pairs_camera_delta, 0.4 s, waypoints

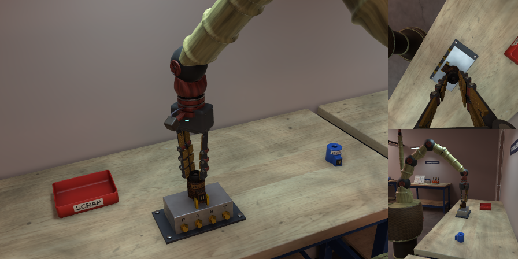R 4 100 1044, 6 89 46, -85 -20 48, 30. Camera 720, -5 -89 -46

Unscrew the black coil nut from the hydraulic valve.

position x=+0 y=+1 z=-3 rotation rx=-3.1 ry=-45.8 rz=-23.3 grip=-12
